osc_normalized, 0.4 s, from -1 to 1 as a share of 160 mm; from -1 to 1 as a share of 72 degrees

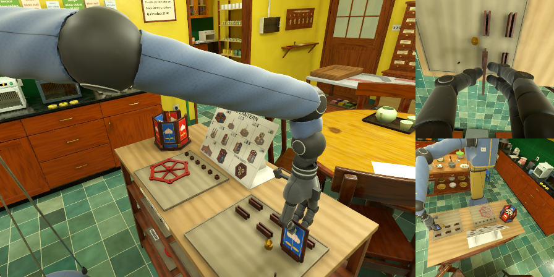R 794 -820 132, -1 -1 -100, 100 -2 -1, 8, tips 0 -16 177, 15 15 178, -15 15 178. Base. Camera 307 -1088 679, 52 72 -45, 80 -60 -5

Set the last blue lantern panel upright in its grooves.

[-0.004, -0.002, 0.046, 0.000, 0.000, 0.000, 1.00, 0.000, 0.017, -0.002, 0.000, -0.022, -0.007, 0.000, -0.014, -0.003, 0.000, 0.000, 0.000]
